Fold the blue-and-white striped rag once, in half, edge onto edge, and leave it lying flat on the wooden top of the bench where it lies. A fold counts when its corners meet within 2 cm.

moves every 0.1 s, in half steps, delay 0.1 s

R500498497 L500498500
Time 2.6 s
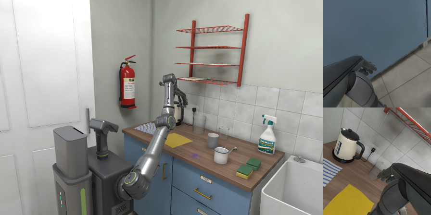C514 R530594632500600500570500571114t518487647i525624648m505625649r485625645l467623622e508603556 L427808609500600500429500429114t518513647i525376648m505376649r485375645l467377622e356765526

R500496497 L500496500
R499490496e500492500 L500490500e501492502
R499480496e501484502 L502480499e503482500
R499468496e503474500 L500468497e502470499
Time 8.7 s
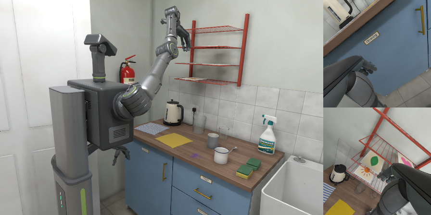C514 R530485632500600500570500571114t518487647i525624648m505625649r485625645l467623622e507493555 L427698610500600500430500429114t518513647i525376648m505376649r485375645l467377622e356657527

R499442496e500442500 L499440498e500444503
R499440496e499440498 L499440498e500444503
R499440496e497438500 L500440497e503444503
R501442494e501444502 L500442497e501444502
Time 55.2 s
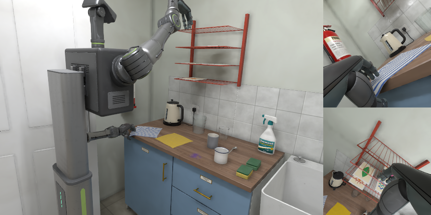C514 R530448632500600500570500571114t518487647i525624648m505625649r485625645l467623622e508457556 L442663655528575560467566432066t518486648i525402649m505402649r485402645l468399630e362623544

L506476513485498507500
L506476508479500509500
L506476508475502513500
L509476508469502516500
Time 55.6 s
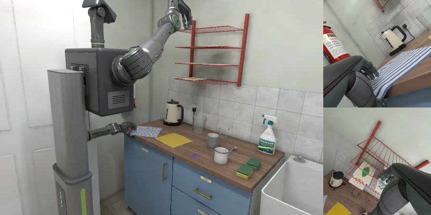C514 R530448632500600500570500571114t518487647i525624648m505625649r485625645l467623622e508457556 L443660658525581553466559426066t518486648i525402649m505402649r485402645l468399630e362624548

L509476508464502517500
L509478508464502517500
L508478509466502515500
L507484505476500512500
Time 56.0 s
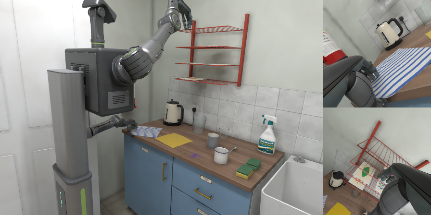C514 R530448632500600500570500571114t518487647i525624648m505625649r485625645l467623622e508457556 L444657659517591537461540417066t518486648i525402649m505402649r485402645l468399630e363625558

hold
hold
L500496497498500501500
hold
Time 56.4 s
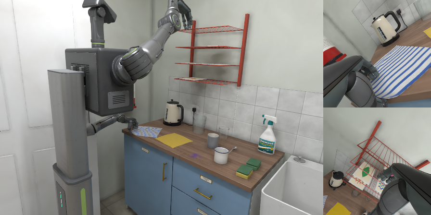C514 R530448632500600500570500571114t518487647i525624648m505625649r485625645l467623622e508457556 L444656659513595529459532414066t518486648i525402649m505402649r485402645l468399630e364625562

hold
hold
L498498494t500496500i500504500m500503500r500504500l500503500
L495496491t500495500i500505500m500505500r500505500l500504500
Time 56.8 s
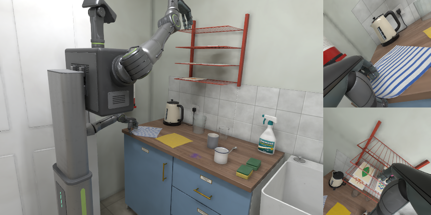C514 R530448632500600500570500571114t518487647i525624648m505625649r485625645l467623622e508457556 L444656659513595528459531414065t518485648i525403649m505403649r485402645l468400630e364625562

L494496490t500495500i500505500r500505500l499504500
L495494488t500496500i500505500m500505500r500505500l499504500
L497494490t500496500i500504500m500505500r500505500l500504500
L497494490t500496500i500504500m500505500r500505500l500504500
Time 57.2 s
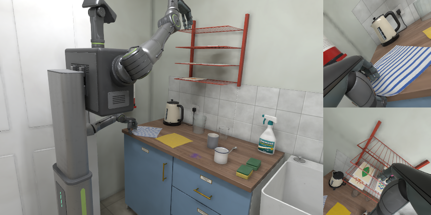C514 R530448632500600500570500571114t518487647i525624648m505625649r485625645l467623622e508457556 L443655658513595529459531414052t518480648i525410649m505409649r485409645l467405630e364625561

L497496490t500496500i500504500m500505500r500505500l500504500
L497498490t500496500i500504500m500505500r500505500l500504500
L497500490497500500500t500496500i500504500m500505500r500505500l500504500
L495500491t500496500i500504500m500505500r500505500l500505500
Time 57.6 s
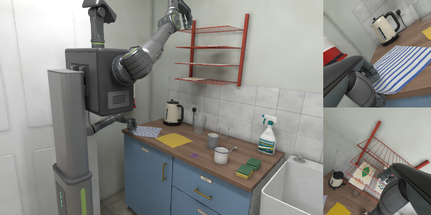C514 R530448632500600500570500571114t518487647i525624648m505625649r485625645l467623622e508457556 L443655657513595528459531414042t518475648i525415649m505416649r485416645l467410630e364625560

L495500491t499496500i500504500m500505500r500505500l500504500
L496502493t499495500i500504500m500505500r500505500l500505500
L498502491t500495500i500504500m500505500r500505500l500505500
L498500491t500495500i500504500m500505500r500506500l500505500
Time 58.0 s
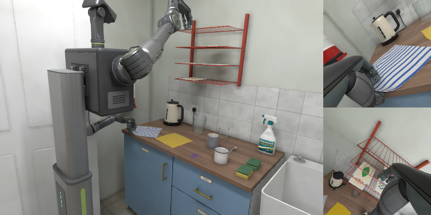C514 R530448632500600500570500571114t518487647i525624648m505625649r485625645l467623622e508457556 L442656656513595527459530414031t518470648i525420649m505422649r485422645l467416630e363625559

L498500491t500495500i500504500m500505500r500506500l500505500
L498500491t500495500i500504500m500505500r500506500l500505500
L498500491t500495500i500504500m500505500r500506500l500505500
L496500493t500495500i500504500m500505500r500506500l500505500
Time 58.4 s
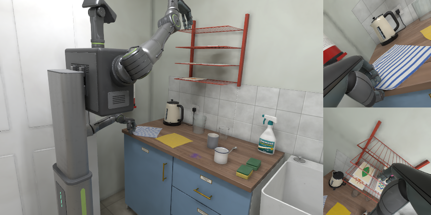C514 R530448632500600500570500571114t518487647i525624648m505625649r485625645l467623622e508457556 L442656655513595527459530414020t518464648i525425649m505428649r485429645l467423630e363625558

L496500493t500495500i500504500m500505500r500506500l500505500
L498500494498500501500t500495500i500504500m500505500r500506500l500505500
Lt500494500i500504500m500505500r500506500l500505500
Lt500494500i500504500m500505500r500506500l500505500
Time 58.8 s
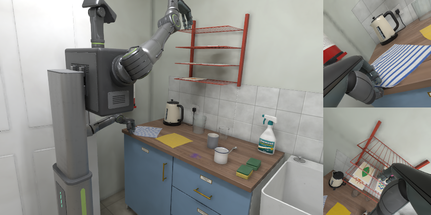C514 R530448632500600500570500571114t518487647i525624648m505625649r485625645l467623622e508457556 L441656654513596527459530414008t518457648i525429649m505434649r485437645l467429630e363625557

Lt500494500i500504500m500505500r500506500l500505500
Lt500494500i500504500m500505500l500506500
Lt500494500i500504500m500506500l500506500
Lt500494499i500505500l500506500
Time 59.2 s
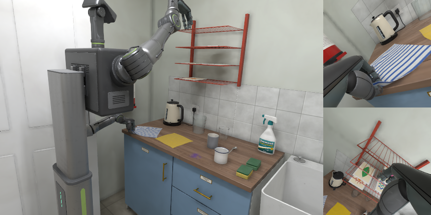C514 R530448632500600500570500571114t518487647i525624648m505625649r485625645l467623622e508457556 L441656654513596526459529414000t518452649i525434649m504440650r485443645l467436630e363625557

Lt500493499i500505500
Lt499496499i500506500
Li500507499
Lt500493498i499505498l500501500
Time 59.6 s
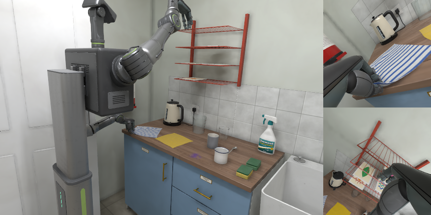C514 R530448632500600500570500571114t518487647i525624648m505625649r485625645l467623622e508457556 L441656654513596526459529414000t518453650i526436651m504441651r485443645l467440630e363625557

Lt501486496i499507497m501505498
Lt501479493i498509496m501506497
Lt502476492i499510496m501506496
hold
Li499510496
hold
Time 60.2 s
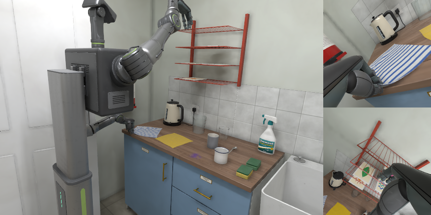C514 R530448632500600500570500571114t518487647i525624648m505625649r485625645l467623622e508457556 L441656654513596526459529414000t518452650i526438650m505442650r485443645l467440630e363625557

hold
Lt502477492
hold
hold
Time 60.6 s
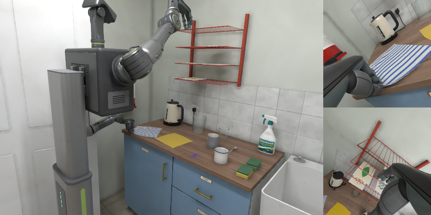C514 R530448632500600500570500571114t518487647i525624648m505625649r485625645l467623622e508457556 L441656654513596526459529414000t517452650i525439650m505441650r485443645l467440630e363625557

hold
L510484502491496505500
L522474508482494510500
L541470521477490516500
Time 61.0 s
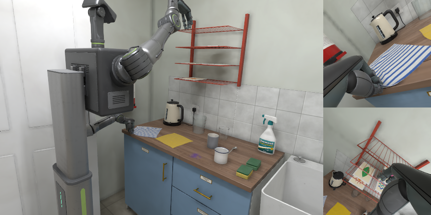C514 R530448632500600500570500571114t518487647i525624648m505625649r485625645l467623622e508457556 L442655654511597523460526412000t517452650i525439650m505441650r485443645l467440630e365625560

L553478529478490521500
L560486538480492519500
L564492543482494515500
L564494546486494514500
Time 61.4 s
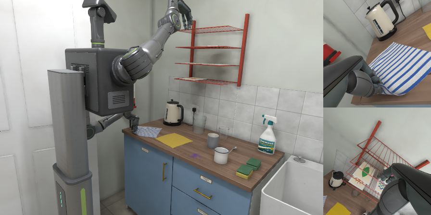C514 R531448632500600500570500571114t518487647i525624648m505625649r485625645l467623622e508457556 L451653660500599511462511408000t517452650i525438650m505441650r485443645l467440630e378624574

L564496548493494514500
L564496548496496511500
L563498547
L561498548496500498500
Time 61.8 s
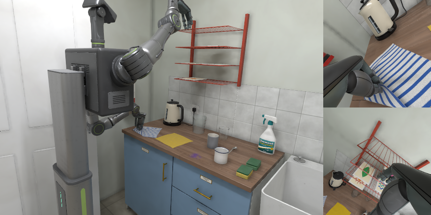C514 R530448632500600500570500571114t518487647i525624648m505625649r485625645l467623622e508457556 L461653668493600507464504407000t517452650i525438650m505441650r485443645l467440630e391621586

L559498549494500492500
L559496549494502492500
L558496551
L559496549499502498500
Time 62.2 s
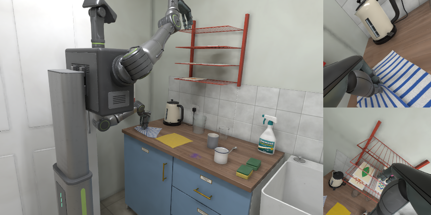C514 R530448632500600500570500571114t518487647i525624648m505625649r485625645l467623622e508457556 L471653676496600504464502407000t517452650i525438650m505441650r485443645l467440630e397617596

L557496546502504499500
L541496534
hold
hold
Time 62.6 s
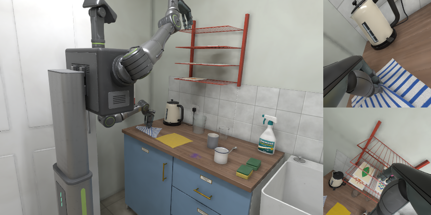C514 R531448632500600500570500571114t518487647i525624648m505625649r485625645l467623622e509457556 L478653683496600504462502407000t517452650i525439650m505441650r485443645l467440630e403613603

hold
hold
hold
hold
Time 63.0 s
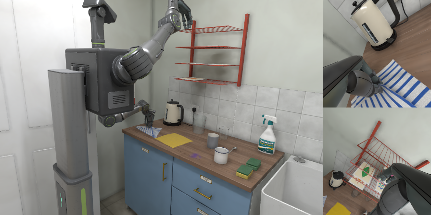C514 R530448632500600500570500571114t518487647i525624648m505625649r485625645l467623622e508457556 L478653683497600504462503407000t517452650i525439650m505441650r485443645l467440630e403613603

hold
hold
hold
hold
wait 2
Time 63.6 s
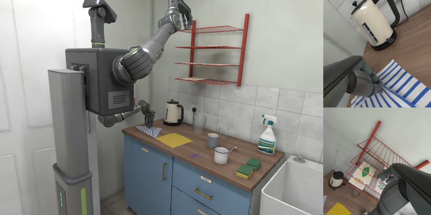C514 R530448632500600500570500571114t518487647i525624648m505625649r485625645l467623622e508457556 L478653683497600504462503407000t517452650i525439650m505441650r485443645l467440630e403613603

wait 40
L502480509500492500500
L504464523498486501500
L502456540500476500500
L500464550500470500500
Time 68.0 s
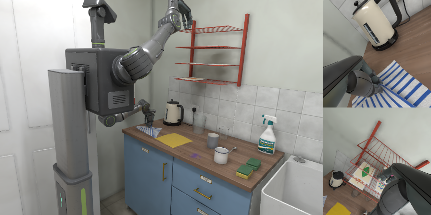C514 R530448632500600500570500571114t518487647i525624648m505625649r485625645l467623622e508457556 L478650685497600504466502406000t517452650i525439650m505441650r485443645l467440630e405611606

L494482552502466499500
L491492552502464499500
L486506548503462500500
L485510544503464500500
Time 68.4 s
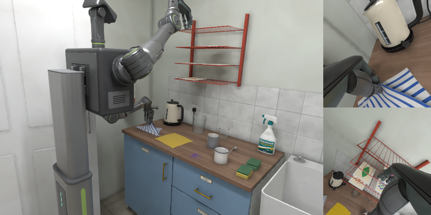C514 R531448632500600500570500571114t518487647i525624648m505625649r485625645l467623622e509457556 L478647694497600503485502401000t517452650i525439650m505441650r485443645l467440630e409607612

L489510530503474500500
hold
hold
hold
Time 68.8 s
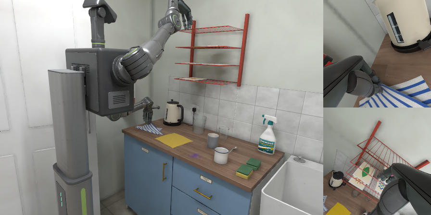C514 R531448632500600500570500571114t518487647i525624648m505625649r485625645l467623622e509457556 L476649699496600503499503400000t517452650i525438650m505441650r485443645l467440630e411605615

hold
hold
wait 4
L483500498500490500500
L467504501502482499500
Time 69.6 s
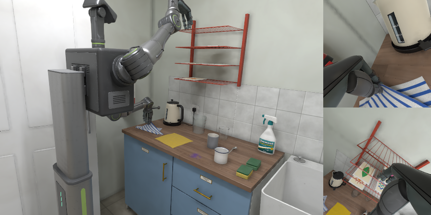C514 R530448632500600500570500571114t518487647i525624648m505625649r485625645l467623622e509457556 L476649699496600504499504400000t517452650i525439650m505441650r485443645l467440630e411605615

L453508503502474499500
L450510503502472499500
L449510501502472499500
L448510500503470500500
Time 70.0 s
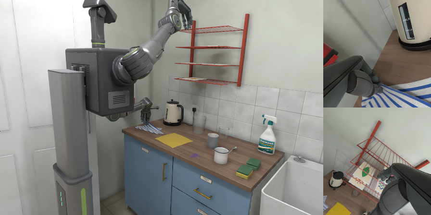C514 R530448632500600500570500571114t518487647i525624648m505625649r485625645l467623622e509457556 L469651700497600504512504401000t517452650i525438650m505441650r485443645l467440630e408606614

L449508498505470503500
L451506497508470506500
L451506494508470506500
L450508493507470505500
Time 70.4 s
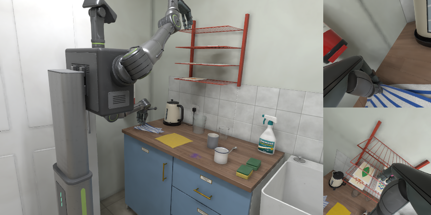C514 R530448632500600500570500571114t518487647i525624648m505625649r485625645l467623622e509457556 L461653700494600506529507404000t517452650i525439650m505441650r485443645l467440630e406607613

L450508493508470504500
L454508492509472505500
L467504491509480505500
hold
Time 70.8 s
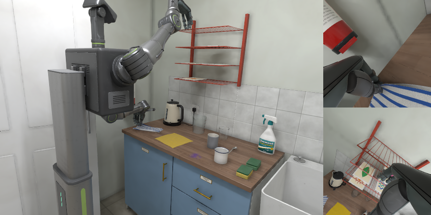C514 R530448632500600500570500571114t518487647i525624648m505625649r485625645l467623622e509457556 L453654699491599509544512411000t517452650i525438650m505441650r485443645l467440630e404609611

hold
hold
hold
hold
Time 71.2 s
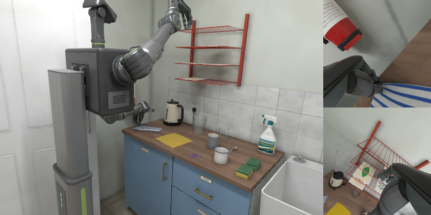C514 R530448632500600500570500571114t518487647i525624648m505625649r485625645l467623622e509457556 L451655699490599511546514412000t518452650i525439650m505441650r485443645l467440630e404609611

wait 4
L500498497i499509496m500506497r500499500l500499500
Lt501488496i500501499m500498499r500493500l499494500
L499500498t501506499i500489500m500489500r499480502l498483501
L498498501t500518499i500486499m500474502r500479500l500479500
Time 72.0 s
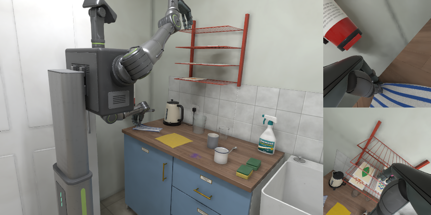C514 R530448632500600500570500571114t518487647i525624648m505625649r485625645l467623622e509457556 L451655699490599511546514412000t517452649i525436651m505438649r485435646l467434631e405609611

L497494505500496500500t501518499i500482500m500478501r501486499l501483500
L495490512500492500500t500514499i500486499m500488499r501492498l500490499
L493488519502488499500l500496499
L491484526502486499500i500498499
